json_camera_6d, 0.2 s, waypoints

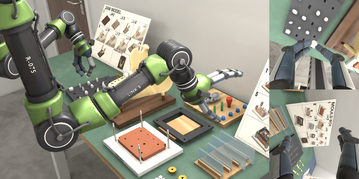R 268 20 1027, 85 18 50, 32 -92 -21, 126, tips 0 -75 146, 12 74 147, -12 74 147. L -210 -73 1524, 9 86 50, 83 22 -52, 11, tips 0 12 145, 12 -15 146, -12 -18 146. Base. Camera 809, -10 -87 -49
{"right": {"position": [0.268, 0.020, 1.027], "rotation": [-0.420, -0.338, 0.842, 0.319, -0.924, -0.212], "gripper": 0.126, "thumb": [0.000, -0.075, 0.146], "index": [0.012, 0.074, 0.147], "middle": [-0.012, 0.074, 0.147]}, "left": {"position": [-0.210, -0.073, 1.524], "rotation": [0.556, -0.459, 0.693, 0.826, 0.216, -0.520], "gripper": 0.011, "thumb": [0.000, 0.012, 0.145], "index": [0.012, -0.015, 0.146], "middle": [-0.012, -0.018, 0.146]}, "base": [0.000, 0.000, 0.000]}

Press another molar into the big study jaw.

{"right": {"position": [0.268, 0.020, 1.027], "rotation": [-0.427, -0.341, 0.837, 0.325, -0.922, -0.210], "gripper": 0.126, "thumb": [0.000, -0.075, 0.146], "index": [0.012, 0.074, 0.147], "middle": [-0.012, 0.074, 0.147]}, "left": {"position": [-0.120, -0.101, 1.459], "rotation": [0.579, -0.453, 0.678, 0.809, 0.219, -0.545], "gripper": 0.000, "thumb": [0.000, 0.007, 0.143], "index": [0.012, -0.009, 0.143], "middle": [-0.012, -0.018, 0.146]}, "base": [0.000, 0.000, 0.000]}
